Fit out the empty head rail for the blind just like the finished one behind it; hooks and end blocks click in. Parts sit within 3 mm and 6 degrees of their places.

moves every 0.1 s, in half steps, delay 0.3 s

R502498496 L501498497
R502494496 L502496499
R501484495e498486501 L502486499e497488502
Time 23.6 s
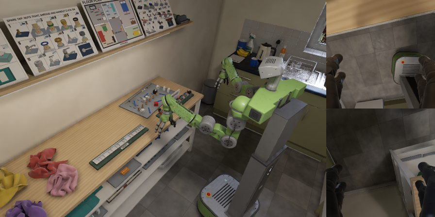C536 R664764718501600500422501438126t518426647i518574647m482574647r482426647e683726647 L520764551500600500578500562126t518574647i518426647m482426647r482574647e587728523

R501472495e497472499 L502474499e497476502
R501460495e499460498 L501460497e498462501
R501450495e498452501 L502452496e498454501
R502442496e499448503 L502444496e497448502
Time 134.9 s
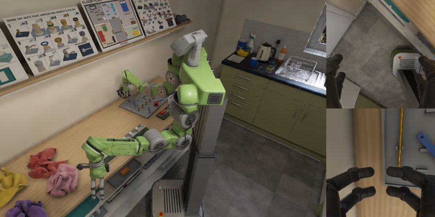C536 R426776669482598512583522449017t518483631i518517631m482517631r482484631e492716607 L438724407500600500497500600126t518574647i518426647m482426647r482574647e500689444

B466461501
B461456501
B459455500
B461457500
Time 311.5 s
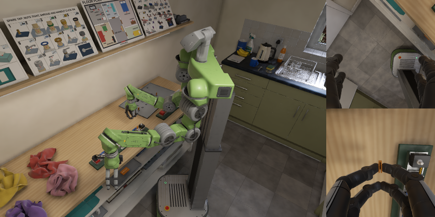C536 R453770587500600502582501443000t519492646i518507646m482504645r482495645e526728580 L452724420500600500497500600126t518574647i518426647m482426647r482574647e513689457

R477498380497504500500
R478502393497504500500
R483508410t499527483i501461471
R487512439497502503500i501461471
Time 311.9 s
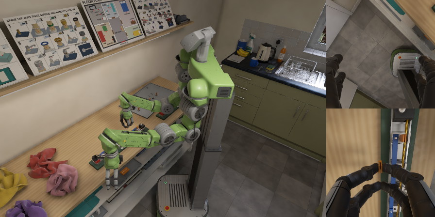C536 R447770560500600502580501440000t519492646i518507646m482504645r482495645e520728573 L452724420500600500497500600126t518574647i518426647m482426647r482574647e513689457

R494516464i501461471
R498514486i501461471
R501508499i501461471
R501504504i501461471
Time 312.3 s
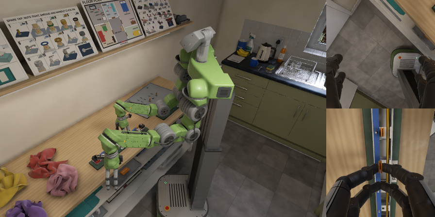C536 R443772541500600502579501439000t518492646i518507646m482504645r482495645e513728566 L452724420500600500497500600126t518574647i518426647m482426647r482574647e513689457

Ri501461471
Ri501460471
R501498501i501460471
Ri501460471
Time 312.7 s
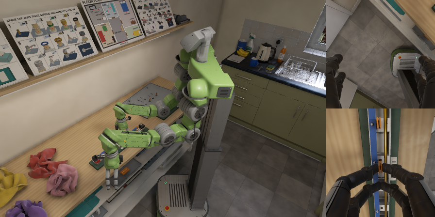C536 R442774539500600501579501439000t518492646i518507646m482504645r482495645e513729565 L452724420500600500497500600126t518574647i518426647m482426647r482574647e513689457

Ri501461471
R503498503i501461471
Ri501460471
Ri501460471
Ri501460471
Ri501460471
Ri501460471
R503500503499502499500i501460471
Ri501460471
R504502504499502499500
R503504503499502499500
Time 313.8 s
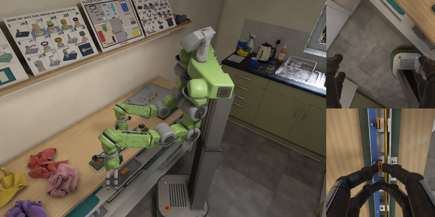C536 R442774539500600501579501439000t518492646i518507646m482504645r482495645e513729565 L452724420500600500497500600126t518574647i518426647m482426647r482574647e513689457

R503506503
R501508501
R503508500
R503508500
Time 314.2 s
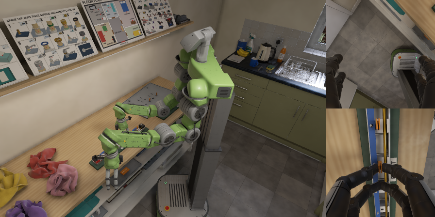C536 R443775539501600500578499437000t518492646i518507646m482504645r482495645e512729566 L452724420500600500497500600126t518574647i518426647m482426647r482574647e513689457

R503508503
R503508503
R501506501
hold
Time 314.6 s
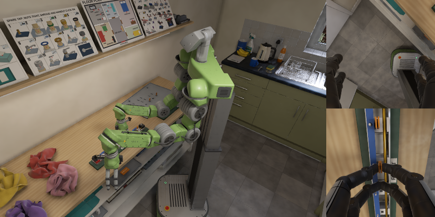C536 R443777539501600500578499437000t518492646i518507646m482504645r482495645e513730566 L452724420500600500497500600126t518574647i518426647m482426647r482574647e513689457

hold
R504502502t500521488i501468480m500471481r500529481
Rt500507497i500488495m500489495r500511495
Rt500499500i500501500m500501500r500499500
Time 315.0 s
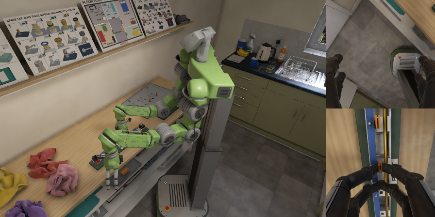C536 R442778539501600500578499437000t518492646i518507646m482504645r482495645e513730566 L452724420500600500497500600126t518574647i518426647m482426647r482574647e513689457

Rt500499500r500499500
Rt500498500i500501500m500501500r500499500
Rt500497500i500502499m500501499r500499499
Rt500493501i500506500m500507500r500494500
R503502503t500490501i500509499m500509500r500492500
Rt500488502i500506500r500492501
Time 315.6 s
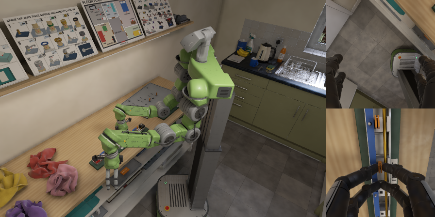C536 R443778539501600500578499437003t518491645i518510647m482507646r482493646e513730566 L452724420500600500497500600126t518574647i518426647m482426647r482574647e513689457

Rt501488502m500505501
R501500504t501488503m500503501
R501496504t501488503
R500488506
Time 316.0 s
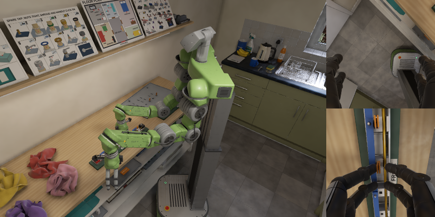C536 R443778539501600500578499437011t518488644i518515646m482513646r482487646e513730566 L452724420500600500497500600126t518574647i518426647m482426647r482574647e513689457

R500474511t500489503
R504462516t500503500r500499500
R509462533t499508500
R513470556500498500500
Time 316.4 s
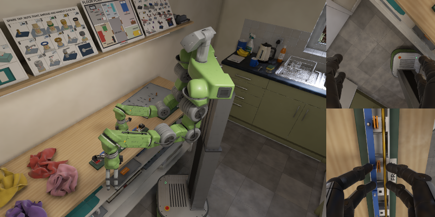C536 R443777539501600500578499437024t519477647i518517646m482517647r482484646e513730566 L452724420500600500497500600126t518574647i518426647m482426647r482574647e513689457

R519482583
R524492606500496500500t500502499
R526500620
R526502626501498499500
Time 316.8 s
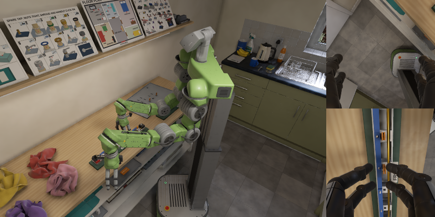C536 R444770546501600500578499437020t518481647i518517646m482517647r482483646e514728568 L452724420500600500497500600126t518574647i518426647m482426647r482574647e513689457

R524502627501496499500
R523502626
R526502626503498500500
R527502624503498500500
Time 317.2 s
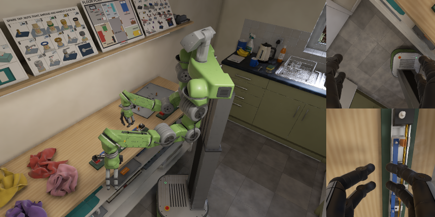C536 R449769567500600499579499439018t518483646i518517646m482517647r482483646e522729576 L452724420500600500497500600126t518574647i518426647m482426647r482574647e513689457

R527502624503496500500
R532504623
R540504621503498500500
R547506619503498500500
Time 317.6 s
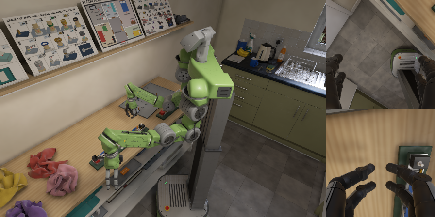C536 R454769597500600499581499441018t518483646i518517646m482517647r482483646e527728582 L452724420500600500497500600126t518574647i518426647m482426647r482574647e513689457

R549506615503496500500
R549504612
R554502608501498499500
R558500610501498499500
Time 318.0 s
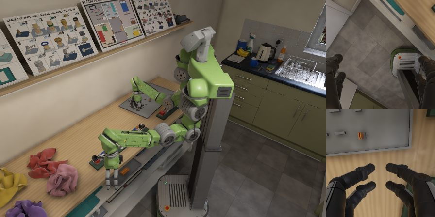C536 R463771622500600500582500442018t518483646i518517646m482517647r482483646e528727588 L452724420500600500497500600126t518574647i518426647m482426647r482574647e513689457

R556500611503496500500
R556500611
R555502616503496500500
R554502618
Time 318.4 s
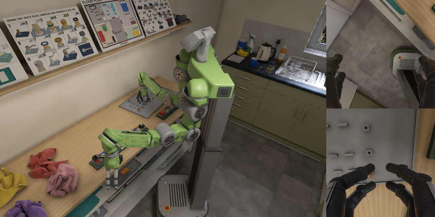C536 R474771646500600500583499444018t518483646i518517646m482517647r482483646e529725595 L452724420500600500497500600126t518574647i518426647m482426647r482574647e513689457

R556500617503498500500
R556498614503496500500
R552502610
R547506598503498500500
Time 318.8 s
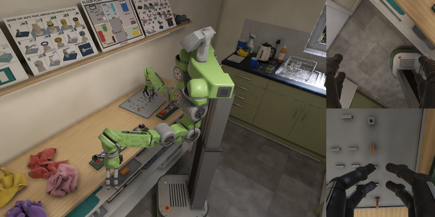C536 R486772670500600500584500446018t518483646i518517646m482517647r482483646e527722607 L452724420500600500497500600126t518574647i518426647m482426647r482574647e513689457

R536510575
R523512552
R512512527
R502508509503498500500
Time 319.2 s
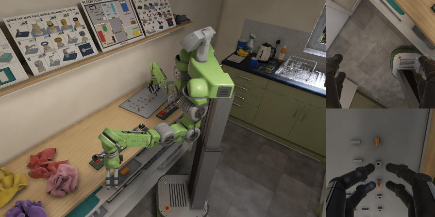C536 R496773691500600500585500448018t518483646i518517646m482517647r482483646e527717623 L452724420500600500497500600126t518574647i518426647m482426647r482574647e513689457

R501504499
hold
hold
hold
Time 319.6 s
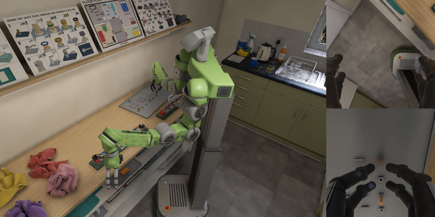C536 R500776701500600500586500449018t518483646i518517646m482517647r482483646e527715629 L452724421500600500497500600126t518574647i518426647m482426647r482574647e513689457

hold
hold
R502498496
hold
R500498497
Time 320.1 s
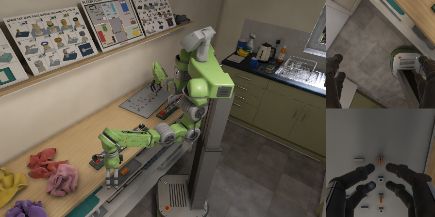C536 R500776701500600501586500449018t518483646i518517646m482517647r482483646e527715628 L452724421500600500497500600126t518574647i518426647m482426647r482574647e513689457

hold
hold
R501508499501502501500
R501518499
R500528497500502500500
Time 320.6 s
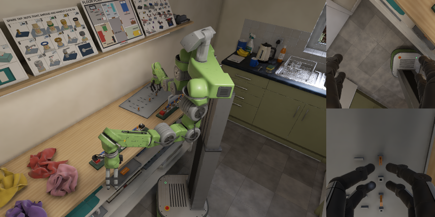C536 R500776700500600501586500449018t518483646i518517646m482517647r482483646e527716628 L452724420500600500497500600126t518574647i518426647m482426647r482574647e513689457

R500534497500502500500
R500530497
R501520499
R501508499
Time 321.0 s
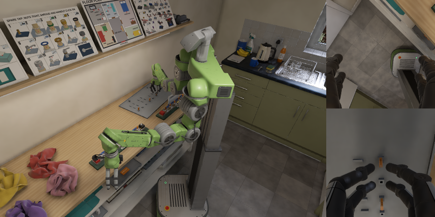C536 R500780700500600501585501448018t518483646i518517646m482517647r482483646e527717628 L452724420500600500497500600126t518574647i518426647m482426647r482574647e513689457

hold
R503498497
hold
hold
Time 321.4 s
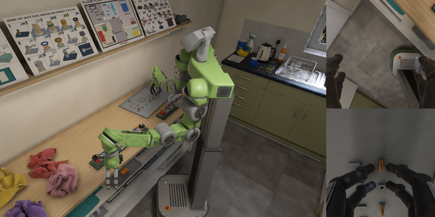C536 R500785700500600501585500447018t518483646i518517646m482517647r482483646e527718628 L452724421500600500497500600126t518574647i518426647m482426647r482574647e513689457

hold
Rt500504500i500496500m500495500r500504500
hold
Rt500504500i500496500m500495500r500504500
Rt500504500i500496500m500494499r500505500
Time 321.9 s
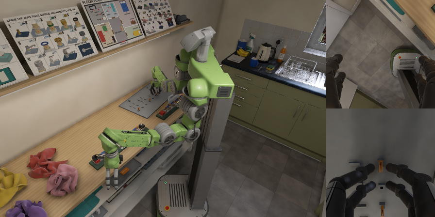C536 R500785700500600501585501447018t518483646i518517646m482517647r482483646e527718628 L452724420500600500497500600126t518574647i518426647m482426647r482574647e513689457

Rt500504500i500496500m500495500
Rt500504500i500496500m500495500r500505500
Rt500504500i500496500m500495500r500505500
Rt500499500i500501500r500505500
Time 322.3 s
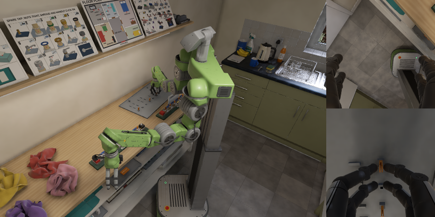C536 R500785700500600501585501447008t518489646i518512646m482510646r482488646e527718628 L452724420500600500497500600126t518574647i518426647m482426647r482574647e513689457

Rt500499500m500497500r500505500
Rt500510495i500484492m500485492r500515492
Rt500522488i500469482m500470480r500529481
Rt500529482i500460472m500461469r500538470
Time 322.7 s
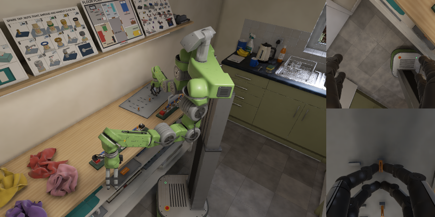C536 R500785700500600501585501447005t518490647i518511647m482506647r482492647e527718628 L452724420500600500497500600126t518574647i518426647m482426647r482574647e513689457

Ri500462474m500462471r500536472
R501494499m500463472r500536473
R501488499
R500476497
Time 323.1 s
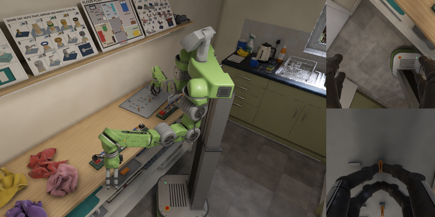C536 R500785700500600501585501447000t518493645i518508645m482504645r482495645e527718628 L452724421500600500497500600126t518574647i518426647m482426647r482574647e513689457

R500464494
R496460484
R489460467500502500500
R477466442
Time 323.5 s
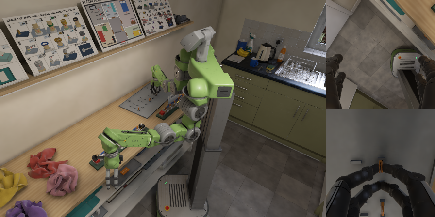C536 R499781700500600501585501447000t518493645i518508645m482504645r482495645e527718628 L452724421500600500497500600126t518574647i518426647m482426647r482574647e513689457

R468474418
R459486399497502500500
R455494389
R451498385497502500500
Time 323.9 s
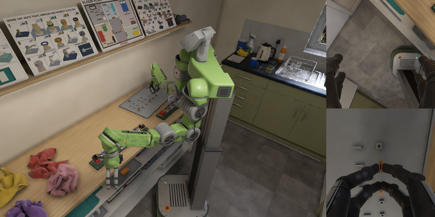C536 R497775694500600502585501447000t518493645i518508645m482504645r482495645e527718622 L452724421500600500497500600126t518574647i518426647m482426647r482574647e513689457

R450498386
R448498387497502500500
R448498387
R449500389497502500500
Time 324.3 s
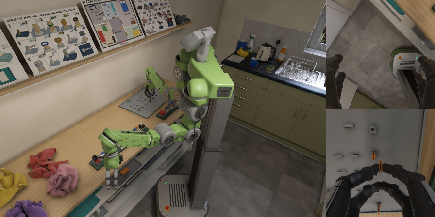C536 R485772668500600502584501445000t518493645i518508645m482504645r482495645e528723607 L452724420500600500497500600126t518574647i518426647m482426647r482574647e513689457

R449500389499502501500
R452498389
R454498388497502500500
R454498390497504500500
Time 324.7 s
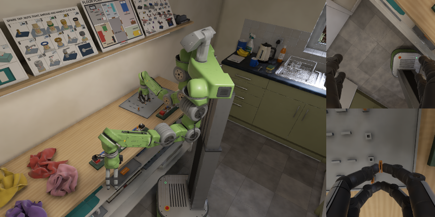C536 R473772644500600502583501444000t518493645i518508645m482504645r482495645e529726595 L452724420500600500497500600126t518574647i518426647m482426647r482574647e513689457

R452500392
R454500390
R460498385499502501500
R462496382
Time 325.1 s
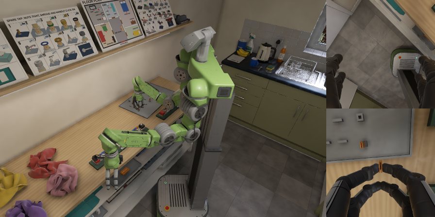C536 R463771621500600502582501443000t518493645i518508645m482504645r482495645e530728587 L452724420500600500497500600126t518574647i518426647m482426647r482574647e513689457

R464494381499502501500
R467496381497502500500
R468496383497502500500
R467496381
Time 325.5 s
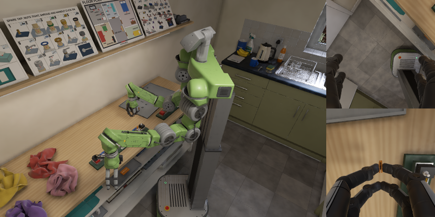C536 R453771596500600502581502442000t518493645i518508645m482504645r482495645e527729582 L452724420500600500497500600126t518574647i518426647m482426647r482574647e513689457

R467494381499502501500
R468494383
R468492383497502500500
R467494384497502500500
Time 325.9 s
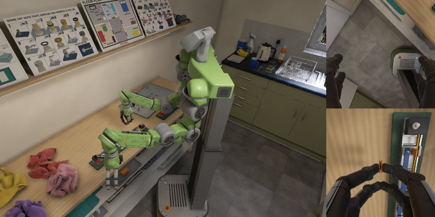C536 R446770570500600502581501441000t518493645i518508645m482504645r482495645e520729577 L452724420500600500497500600126t518574647i518426647m482426647r482574647e513689457

R465498388499502501500
R466502395497502503500
R470506405497502503500
R479510427
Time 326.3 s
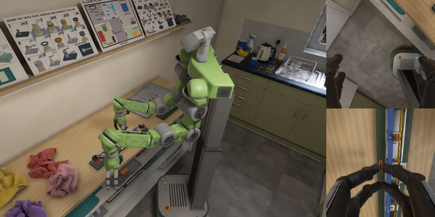C536 R438769545501600502580501440000t518493645i518508645m482504645r482495645e510726568 L452724420500600500497500600126t518574647i518426647m482426647r482574647e513689457

R488514454
R495516477
R500514492
R503508500
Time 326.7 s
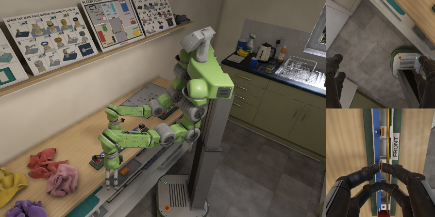C536 R432771527500600502579501439000t518493645i518508645m482504645r482495645e501722558 L452724420500600500497500600126t518574647i518426647m482426647r482574647e513689457

hold
hold
hold
hold
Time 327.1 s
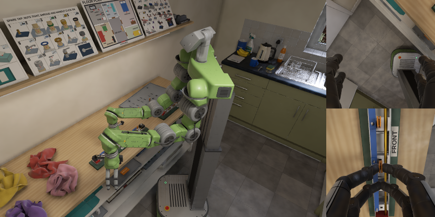C536 R431774525500600501579501439000t518493645i518508645m482504645r482495645e501723557 L452724420500600500497500600126t518574647i518426647m482426647r482574647e513689457

hold
R501498504
hold
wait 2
R503500503500502500500
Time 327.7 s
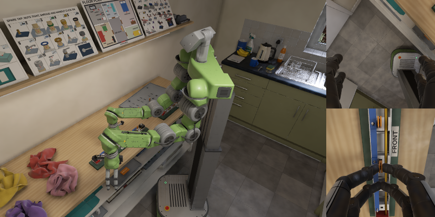C536 R431774525500600501579501439000t518493645i518508645m482504645r482495645e501723557 L452724420500600500497500600126t518574647i518426647m482426647r482574647e513689457

R504502504
R506504503
R504506502499500501500
R503508500
R503508503
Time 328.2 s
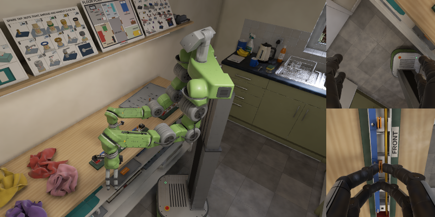C536 R431774525500600501578501438000t518493645i518508645m482504645r482495645e501723557 L452724420500600500497500600126t518574647i518426647m482426647r482574647e513689457

R503508503
R501508501
R501506501
R501506501
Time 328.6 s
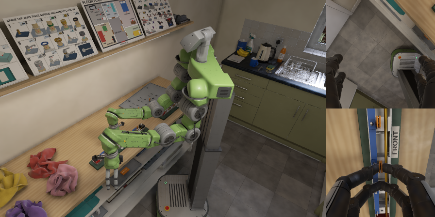C536 R432776525499600501579501438000t518493645i518508645m482504645r482495645e501724557 L452724420500600500497500600126t518574647i518426647m482426647r482574647e513689457

R501506501
hold
hold
hold
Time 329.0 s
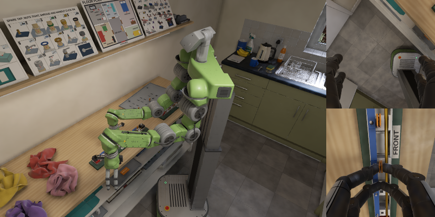C536 R431778525499600501578501438000t518493645i518508645m482504645r482495645e501724557 L452724420500600500497500600126t518574647i518426647m482426647r482574647e513689457

R501500501
hold
hold
hold
R503498503
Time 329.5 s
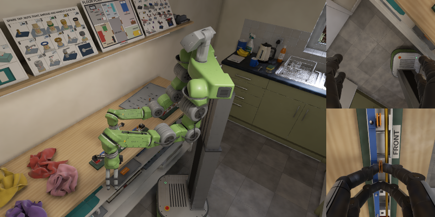C536 R431778525499600501578501438000t518493645i518508645m482504645r482495645e501724557 L452724420500600500497500600126t518574647i518426647m482426647r482574647e513689457

hold
hold
hold
Rt500525485i500464476m500464474r500534475
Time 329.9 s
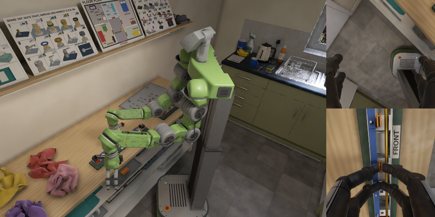C536 R431778525499600501578501438000t518493645i518508645m482504645r482495645e501724557 L452724420500600500497500600126t518574647i518426647m482426647r482574647e513689457

Rt500513494i500481491m500481490r500518490
Rt500499500i500499500m500499500r500501500
Ri500501500m500501500r500499500
R501500501t500499500i500501500m500501500r500499500
Rt500498499i500502499m500501499r500499499
Rt500497499i500502499m500502499r500498499
Rt500491501i500507500m500509500r500492500
Rt500489502r500492501
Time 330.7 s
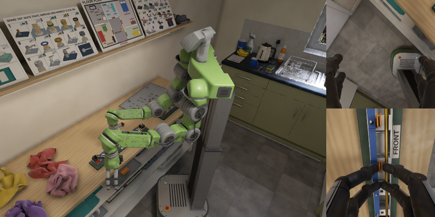C536 R431778525499600501578501438003t518491646i518510646m482507646r482493646e501724557 L452724420500600500497500600126t518574647i518426647m482426647r482574647e513689457

Rt500489502i500504501m500508501r500493501
Rt500489503
R503498503t500498501i500500501
R503492503t500503500r500499500
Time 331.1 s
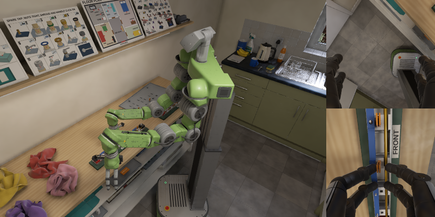C536 R431778525499600501578501438015t518486645i518516646m482514646r482486646e501724557 L452724420500600500497500600126t518574647i518426647m482426647r482574647e513689457

R504480504
R504466507t500503500
R509462524
R515468546t500501500
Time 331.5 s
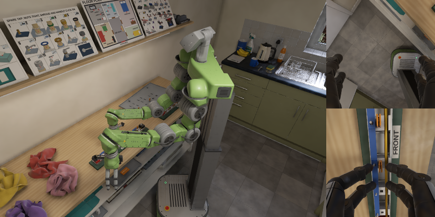C536 R431777525499600501578501438020t518481647i518517647m482516646r482484646e501724557 L451724420500600500497500600126t518574647i518426647m482426647r482574647e513689457

R518478570500498500500
R523490593501496499500
R525500610501496499500
R526504617501496499500
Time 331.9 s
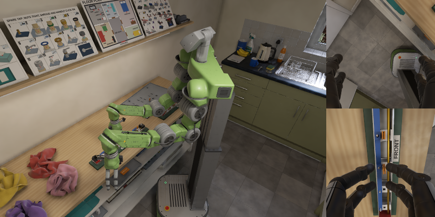C536 R433771530499600501578501438018t518483647i518517647m482516646r482483646e503724560 L452724420500600500497500600126t518574647i518426647m482426647r482574647e513689457

R529504620501496499500
R530504622
R532504623501496499500
R535504620
